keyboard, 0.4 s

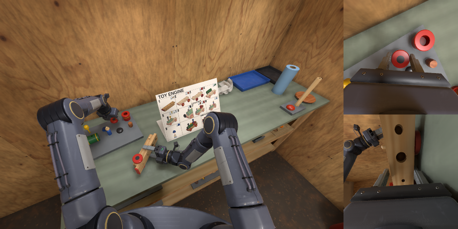R -138 722 407, -93 17 33, 16 98 -6, 66. L -376 698 631, 2 94 34, 100 0 -6, 51. Base. Camera 770, 0 72 69, 100 0 0

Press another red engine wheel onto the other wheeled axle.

R> x1 L> d63 r22 s39 l1 x10
